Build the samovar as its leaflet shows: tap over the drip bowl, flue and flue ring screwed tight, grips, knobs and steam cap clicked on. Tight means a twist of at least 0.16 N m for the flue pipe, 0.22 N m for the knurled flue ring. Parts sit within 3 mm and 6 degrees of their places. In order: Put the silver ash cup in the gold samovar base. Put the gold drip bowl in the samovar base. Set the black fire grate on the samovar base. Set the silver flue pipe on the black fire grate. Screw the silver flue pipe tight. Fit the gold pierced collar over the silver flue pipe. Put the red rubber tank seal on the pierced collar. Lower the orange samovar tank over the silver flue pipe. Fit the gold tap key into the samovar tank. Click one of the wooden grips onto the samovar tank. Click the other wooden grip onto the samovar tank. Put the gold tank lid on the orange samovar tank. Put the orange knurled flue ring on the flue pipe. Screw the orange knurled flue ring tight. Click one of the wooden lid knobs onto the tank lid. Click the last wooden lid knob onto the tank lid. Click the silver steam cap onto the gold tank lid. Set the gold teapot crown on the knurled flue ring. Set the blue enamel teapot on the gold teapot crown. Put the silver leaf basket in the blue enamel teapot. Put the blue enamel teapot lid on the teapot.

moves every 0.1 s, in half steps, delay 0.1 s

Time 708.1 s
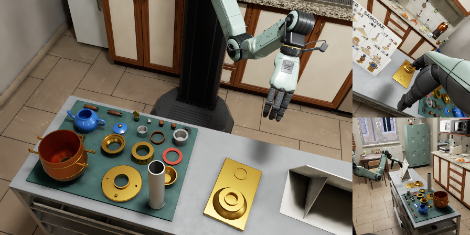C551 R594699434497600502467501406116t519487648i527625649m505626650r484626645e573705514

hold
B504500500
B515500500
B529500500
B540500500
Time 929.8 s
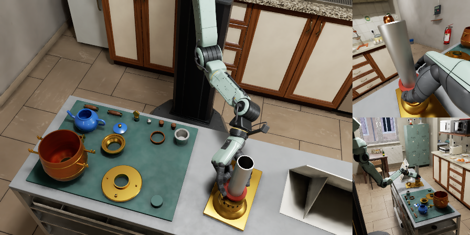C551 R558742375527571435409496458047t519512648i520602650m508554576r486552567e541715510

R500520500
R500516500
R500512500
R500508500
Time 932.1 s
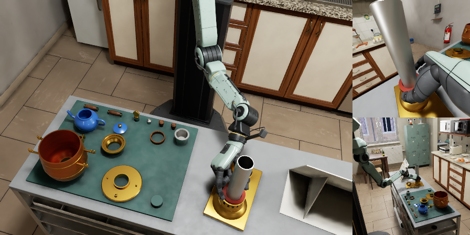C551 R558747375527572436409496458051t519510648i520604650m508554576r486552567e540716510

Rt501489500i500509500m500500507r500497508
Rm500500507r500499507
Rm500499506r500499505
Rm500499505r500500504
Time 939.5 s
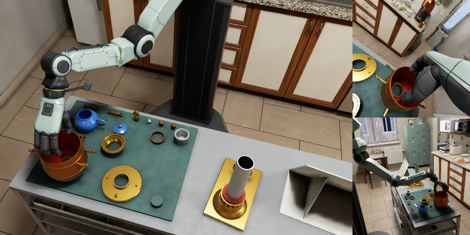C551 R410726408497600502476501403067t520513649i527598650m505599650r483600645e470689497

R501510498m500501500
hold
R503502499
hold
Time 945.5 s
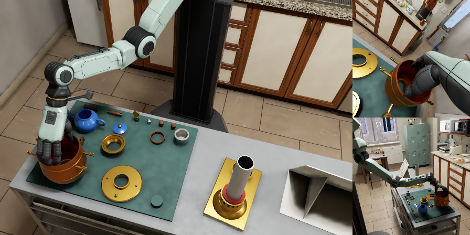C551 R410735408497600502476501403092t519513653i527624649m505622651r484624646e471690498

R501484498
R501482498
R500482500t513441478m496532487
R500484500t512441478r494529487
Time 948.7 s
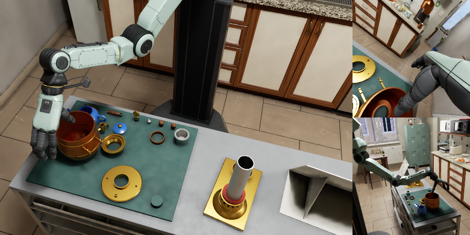C551 R410721407496600501476500403116t523480645i527624649m505633648r484629644e470687496

R502502501m500494501
hold
hold
hold
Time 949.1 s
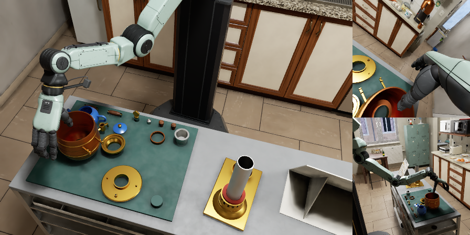C551 R410721407496600501476500403116t520488648i527624649m505625650r484625646e470687496

R502498505500502500500t500501500i500496500m500496500r500497500
R505496510500504500500t500505501i500493500m500493500r500493500
R508498518498508499500t500508501i500491500m500490500r500491500
R510498525497514501500t499510501i500493499m500490500r500490500
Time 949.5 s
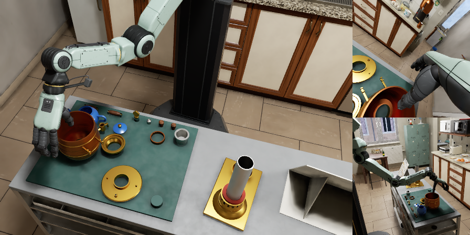C551 R412721409497600501473500404105t520493649i527615651m505618650r484619646e471690498

R513496535497520501500t499510500i500493499m500489500r500490500
R516494542497522501500t500511500i500491500m500489500r500489500
R517496545497524501500t500510500i500490500m500489500r500489500
R519498546497524501500t500510500i500489500m500489500r500489500
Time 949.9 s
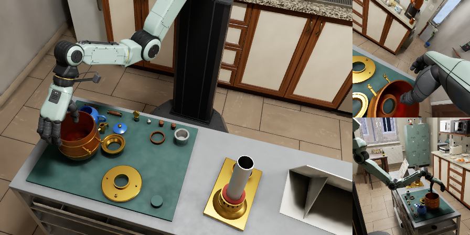C551 R414720417495600499459497409083t520504649i527606650m505605650r484607646e476698503

R517506545497518501500t500510500i500489500m500489500r500489500
R515516540500512500500t500510500i500489500m500489500r500489500
R511524532500506500500t500509500i500495500m500495500r500495500
R507528522t500508500i500495500m500496500r500495500
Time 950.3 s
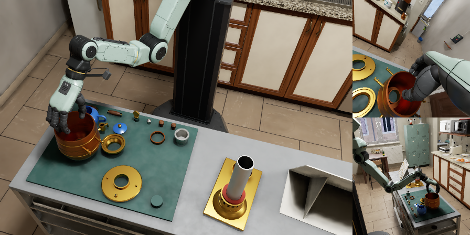C551 R418722426494600497448495415056t519517649i527592650m505591650r484593646e483706510

R504528512t500501500
R504526506t501510498i500491499m500494499
R503522503t500501500i500499500m500499500
R502514501t500505499i500498500m500499500
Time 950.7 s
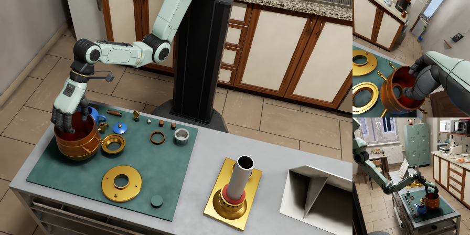C551 R419729429494600497448495415041t520526648i527585650m505587649r484590646e486710514

R500506500t499498501i500503501m500502501
R500502500i500502500
Rm500501500
R500500500t500499500
hold
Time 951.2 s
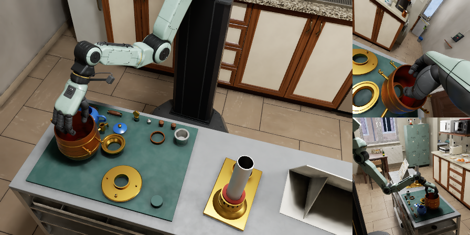C551 R419730429494600497448495415047t519523649i527589650m505589650r484589646e486710514

hold
R500500500
hold
R500498500
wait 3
R500504500
R499508502
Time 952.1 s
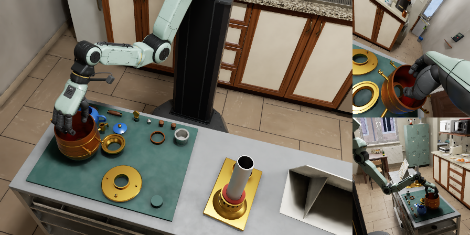C551 R419730429494600497448495415047t519523649i527589650m505589650r484589646e486710514

R500512500
R500516500
R500518500
R500518500
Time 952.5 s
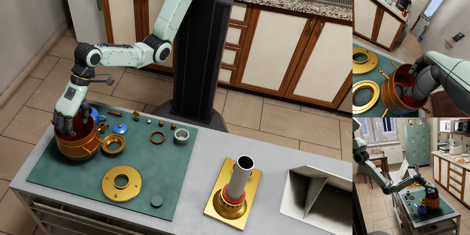C551 R419733429494600498448495415047t519523649i527589650m505589650r484589646e487711515

R501518498
R501518498
R503518499
R504516501
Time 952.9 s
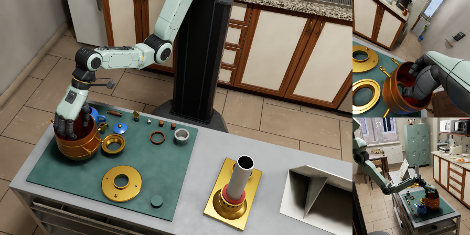C551 R419736428494600497448495415047t519523649i527589650m505589650r484589646e488711516

R502512501
R499506502
hold
R498500499
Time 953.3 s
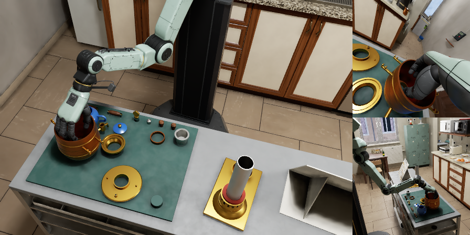C551 R419739429494600498448495415047t519523649i527589650m505589650r484589646e488712516

hold
hold
Rt500498500i500502500m500502500r500502500
Rt500495500i500505500m500505500r500505500
Rt500492500i500508500m500508500r500508500
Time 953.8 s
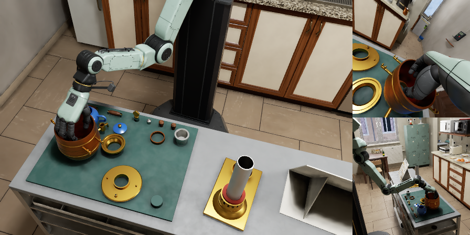C551 R419739429494600497448495415049t519522649i527590650m505590650r484590646e488712516

Rt500490500i500510500m500510500r500510500
Rt500489500i500511500m500511500r500511500
Rt500489500i500511500m500511500r500511500
Rt501486500i500511500m500513500r500511500
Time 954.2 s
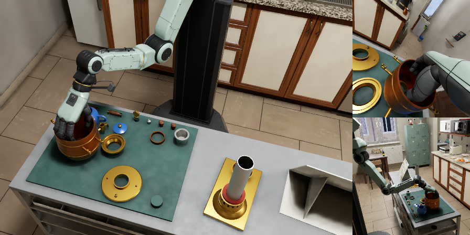C551 R419739429494600497448495415068t519514649i527601650m505599650r484601646e488712516

Rt501480499i500511500m500518500r500512499
R500500500500500500500t502476498m500521499r499514499
Rt503474496i500504500m499523498r499516498
Rt504472495m499524497r498517498
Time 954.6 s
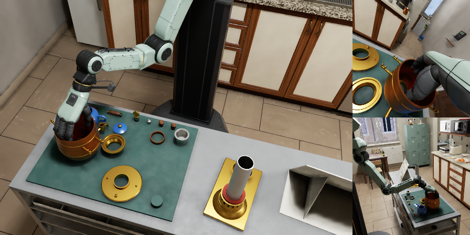C551 R419739429495600498448496415080t517510651i527614650m506604651r485606646e488712516

Rt505470494m499525497r497518497
Rt506467493m498527496r497519496
Rt507465492m498528495r497519496
Rt508463490m498529494r496520495
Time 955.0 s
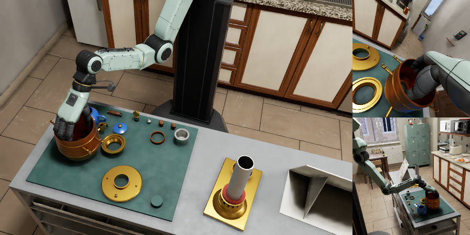C551 R419739429495600498448496415083t516510651i527616650m506607651r485611647e488712516

Rt509461489m498530493r496520495
Rt510460488m497531492r495520494
Rt510461489m497532492r495521494
Rt505475495i500495501m499512498r498509498
Rt503493498i500488501m499503499r498505499
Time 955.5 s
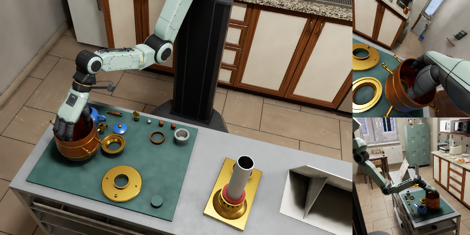C551 R419739429495600498448496415082t517510652i527615650m506609651r485613646e488712516

Rt503507499i500482501m500497499r499504499
Rt503509501i500488500m500499499
Rt503500501i500499500m500503500
Rt501491500i500509500m500505500
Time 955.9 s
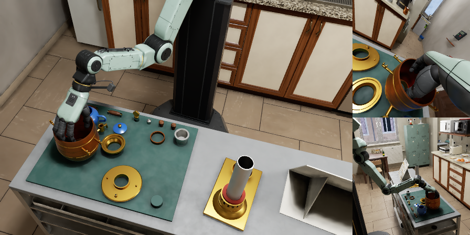C551 R419739429495600498448496415066t519518652i527599651m506607650r484614646e488712516

Rt500482497i500513499m500506500r499499499
R500502500t500477496i500513499m500507500r499503499
R502504501t501474495m499508500
R501508503t502470495m499511500r498508499
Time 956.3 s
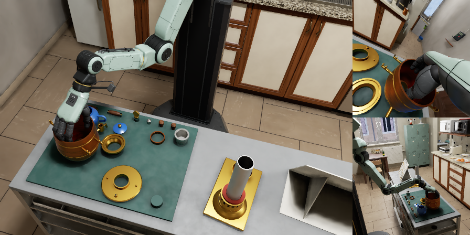C551 R419739428494600497448494415077t517515651i527615650m506607650r485610646e488712517

R501510503t503467494m499513499r498510499
R501512503t504464493m499516499r498512499
R501514503t505462492m499518498r498514498
R503516503t506461490m498520497r497515497
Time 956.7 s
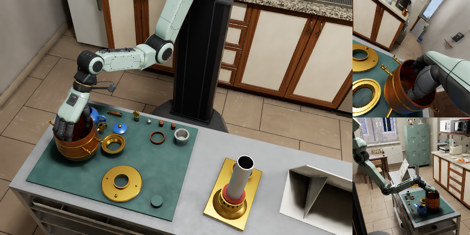C551 R419739428493600496448493415081t516511651i527616650m506605651r485609647e489712517

Rt508463491m498523497r497516497
R503516503t509466491m498525496r496517496
Rt509468492m497527496r496519496
Rt511470492m497528495r496520495
R501516503t512470492m497529494r496520495
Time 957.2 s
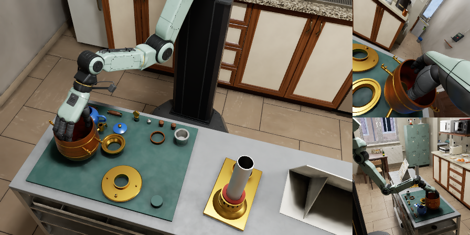C551 R419739428493600496448493415082t517511651i527616650m506607651r485611647e489712517

Rt513471493m497530494r495520495
Rt512470493m497531493r495521495
Rt509468493m496532493r495521494
Rm496532493
Rt505466493m496532492r494520494
Rt503465494m496533492r494521494
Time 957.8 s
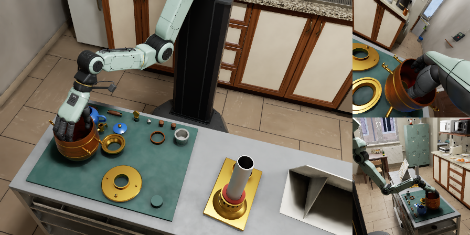C551 R419739429494600497448494415076t520518650i527616650m505611651r484614646e489712517

Rt501465494
Rt501465494m497533491
Rm497533491
Rt504464494m498532491
Rt504464494
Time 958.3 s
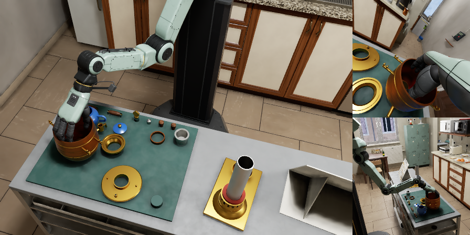C551 R420739429494600497448494415075t514521650i527616650m504614651r483617646e489712517

Rr496518494
hold
Rm499531491
Rr496517494
hold
Rt506462494
Rm499531491r496517495
Rm500531491
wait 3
Rr496516496
hold
hold
Rr495515496
Rr495514496
hold
Rr495513496
Rt506461495
hold
Rr495513496
Rr495512496
Rt507462494
hold
Rm500532491
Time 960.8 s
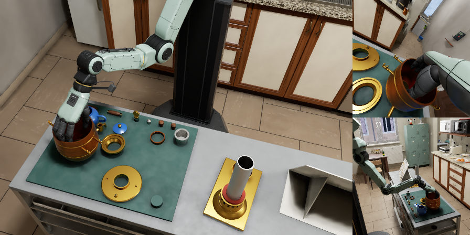C551 R419740429494600497448494415074t513522649i527616650m505613650r484617645e489712517

hold
hold
Rr495512497
hold
hold
Rr494512497
hold
hold
Rt510461495
Rt507462495r494511497
hold
hold
Rm500533491
hold
hold
hold
hold
Rr494510497
hold
hold
hold
Rr494511498
hold
hold
hold
Rr495510497
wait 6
Rr496510497
hold
hold
hold
Rm500533491
R498514499
R498516499
R500518500
R500522500r496511498
R500524500t506463494
hold
hold
hold
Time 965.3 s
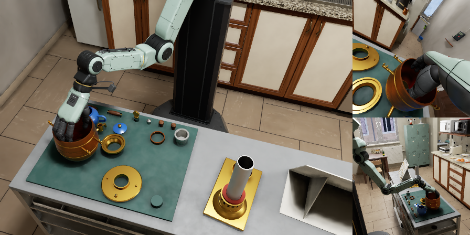C551 R419740429494600497448494415074t513522649i527616650m506614651r484616645e488712516

hold
Rr497509497
hold
hold
Rm499532491
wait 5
R500522500m498532491
R500520500
R500518500r497510498
R500514500
R500508500
R502504501
R502502501
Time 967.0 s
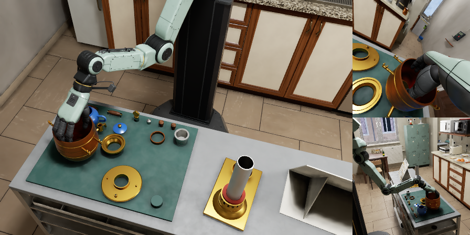C551 R419740429494600497448494415073t513523649i527616650m506614651r484617646e489712517

hold
R503500499
hold
Rm498532491
R500500500
hold
hold
Rr498509498
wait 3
Rr498508498
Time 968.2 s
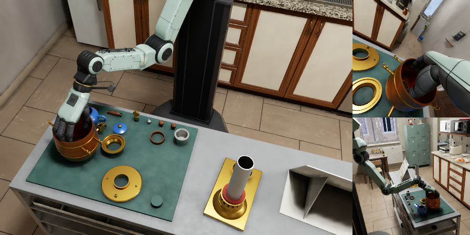C551 R419740429494600497448494415075t513521650i527616650m505614650r483616645e489712517

hold
Rm497531491
hold
hold
Rt507461495
hold
Rr499508497
hold
hold
hold
Rr499509498
hold
hold
hold
Rm497532491
Rr499510498
hold
hold
hold
Rr500509499
hold
hold
hold
hold
hold
Rr499507497
hold
Rm496532491
hold
hold
hold
Rt506463494
hold
hold
hold
Rr500509498
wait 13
Rm495532491
hold
hold
hold
hold
hold
hold
hold
hold
hold
hold
hold
hold
Rr500509499
hold
hold
Rr500508498
hold
hold
Rr500507497
hold
hold
hold
Rr500508498
hold
hold
hold
hold
hold
hold
hold
hold
hold
hold
hold
Rm496533491
hold
hold
hold
hold
hold
hold
Rm496532491
hold
hold
hold
hold
hold
Rr499508498
hold
hold
hold
Rt508479501i500503499m500503499r500501500
Rt536495501i502519494m500506499r500504500
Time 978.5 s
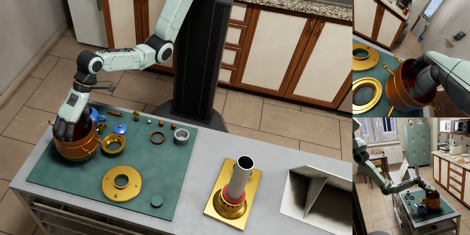C551 R419740429494600497448494415074t514522649i527616650m505614651r484616645e489712517

Rt567526489i504535484m500533496r499514499
R503502499t571563465i506544474m500562481r495540487
Rt537583446i506539472m500556478r494549479
Rt494571448i504521482r494539479
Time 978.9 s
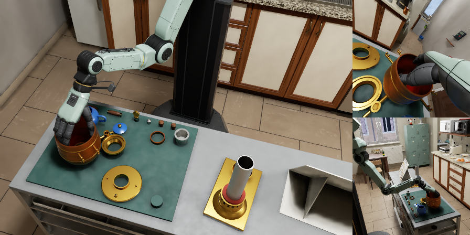C551 R420740429495600498448496415072t574554640i530648637m506641649r486627645e489713517

Rt478542468i502509490m500515488r494527478
Rt485515490i500495504m500501499r499510490
Rt499495506i498448525m500474516r499495504
Rt501478520i494395506m500407516r501442525
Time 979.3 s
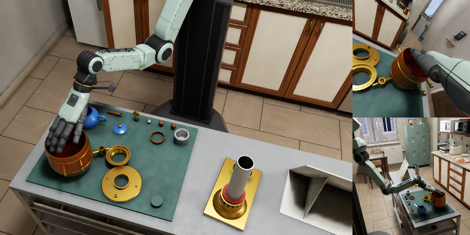C551 R420739429495600498448495415030t569624589i534669618m506677629r481669621e489712516

Rt489467527i493394455m501378469r504388499
Rt473464523i496438435m502409430r506391443
Rt477475514r504439431
Rt485487506i500500486m500497472
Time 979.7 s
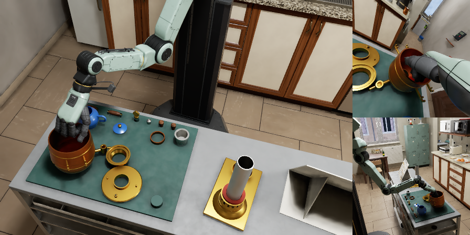C551 R419740428495600498448495415000t558592617i527550592m507551606r485557620e488712516

Rt495495502i500501496m500501493
Rt499498500r500501494
R500496500t500498500i500500499r500501495
R500484500r500501496
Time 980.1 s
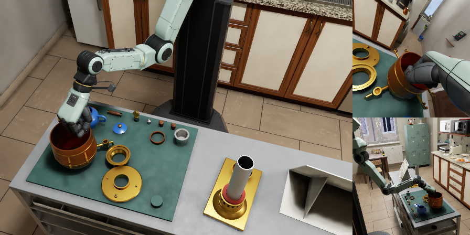C551 R419740429494600498448495415000t544579622i527551577m507549578r487544573e488712517

R500470500t499500500
R503458499
R508460497500508500500
R515474495499520502500
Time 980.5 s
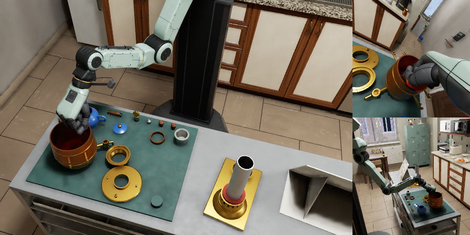C551 R420734429494600497448495415000t545577623i527551577m507549578r486545571e487711515

R520484493497528503500
R522486491496530505500
R522484493498532506500
R519486494499532504500
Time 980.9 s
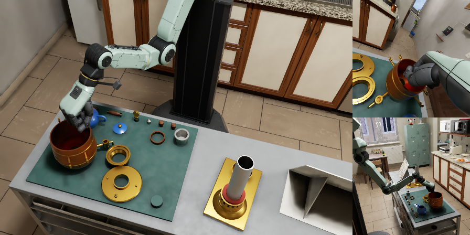C551 R424728427491600496431491429000t545577623i527551577m507549578r486545571e493713514

R519488494497530503500
R522490493496530505500
R524488494498530506500
R524486494499530504500
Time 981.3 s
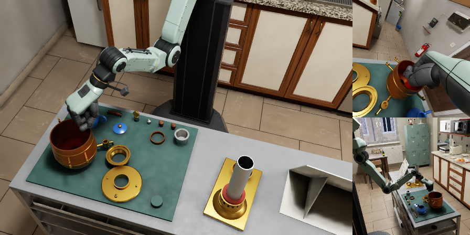C551 R428726426488599496417488445000t545577623i527551577m507549578r486545571e497714512

R519488496499526504500
R510492497499516502500
R504496500500508500500
hold
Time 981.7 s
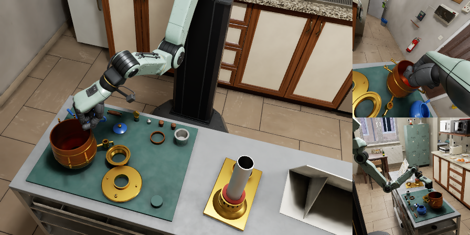C551 R432723424485599497409485462000t545577623i527551577m507549578r486545571e501713509

hold
hold
Rt498499501i500498504m500499500
Rt499485513i499493529m500497513r500498506
Rt490454527i501513561m499512547r500498531
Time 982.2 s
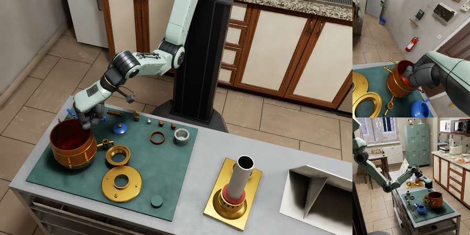C551 R432723425485599497408485463000t545573627i527546584m507547580r487544572e501713509

Rt487432524i502557569m498550567r498524564
Rt478438512i504573545m498576554r497566566
Rt485454499i499559510m499563524r497583539
Rt488476496i498527497m500532503
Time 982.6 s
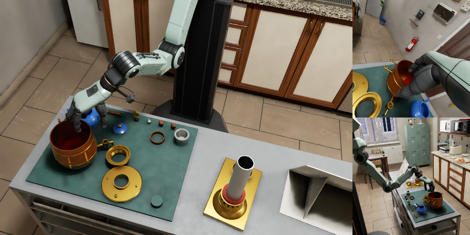C551 R432723425485599497408485463083t528504652i529607653m505606650r484585644e501713509

Rt494488497i498511497m500511499r500524499
Rr500506499
R500504500t499505501i500497500m500496500r500496500
R500512500t500509501i500494500m500491500r500491499
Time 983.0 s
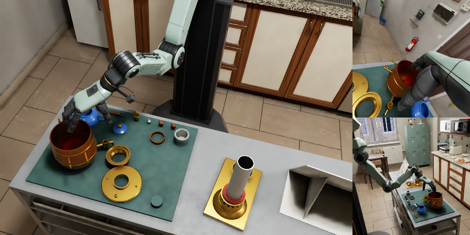C551 R432724425485599497408485463115t519488648i527621650m505624650r483625646e501713509

R500520500t500512501i500492500m500488500r500489500
R501528498t500511500i500493499m500489500r500490500
R503534499t500511500i500493499m500489500r500490500
R502536501t500511500i500492500m500489500r500489500
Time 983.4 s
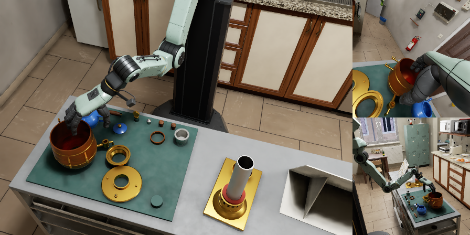C551 R432729424485599498408485463090t520502649i527612650m505611650r484612646e502714510

R502536501t500511500i500491500m500489500r500489500
R499536502t500511500i500490500m500489500r500489500
R497534501t500510500i500490500m500489500r500489500
R497534501t500509500i500490500m500489500r500489500
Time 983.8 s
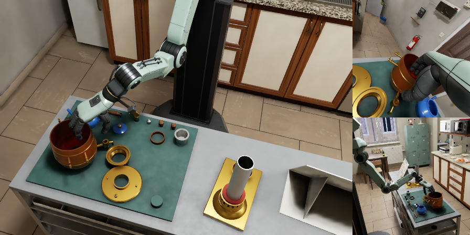C551 R432737425485599498408485463064t520515649i527600650m505597650r484598646e503716513

R502536501t500509500i500490500m500495500r500495500
R502534501t500502500i500495500m500495500r500495500
R502534501t500502500i500495500
R502534501t500501500m500499500r500497500
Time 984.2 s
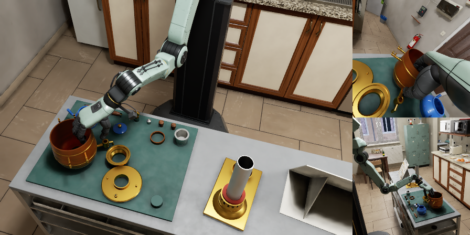C551 R433744425485599498408485463047t520523649i527590650m505588650r484589646e504717515

R502530501t500510498i500493499m500497499
R501518503t500502500i500499500m499500500
R501508503m500501500
Rm500501500
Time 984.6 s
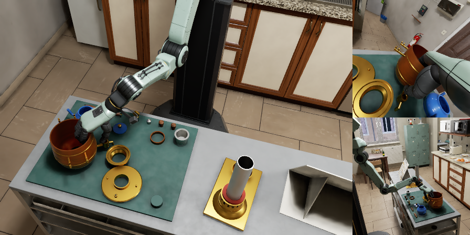C551 R433750425485599498408485463039t520528648i527585650m505586650r484587646e505718517

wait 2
R503498499t500504500i500495500m500497501r500496500
R504498500t500506500i500494500m500496501r500495500
Ri500494500m500495500r500495500
Rt500505500i500493500m500494500r500495500
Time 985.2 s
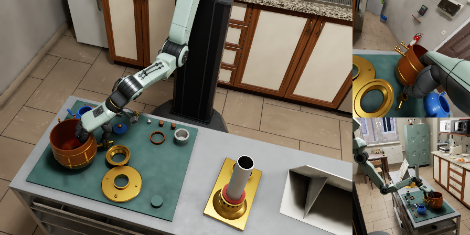C551 R433750425485599497408485463033t520530649i527582650m505584650r484583646e506718517

Rt500505500i500494500m500494500r500495500
Ri500493500m500494500r500495500
Rt500504500i500493500m500494500r500495500
Rt500505500i500493500m500494500r500495500
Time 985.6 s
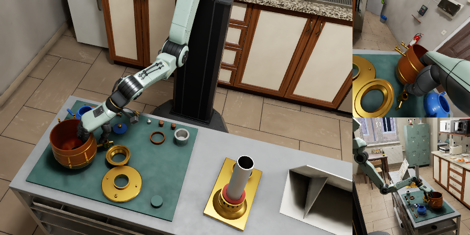C551 R433750425485599497408485463021t520536649i527574650m505576650r484577646e506718517

Rt500505500i500493500m500494500r500495500
Rt500505500i500493500m500494500r500494500
Rt499505500i500493500m500494500r500494500
Rt499505500i500498499m500494500r500494500
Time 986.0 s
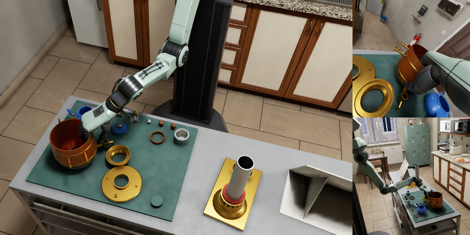C551 R433750425485599497408485463009t520541649i527567651m505570650r484572646e506718517

Rt500505500i500500499m500494500r500494500
Rt501507498i500492498m500498499r500498499
Rt503519493i500487495m500497497r501496498
Rt504529488i499482493m501495496r501494498
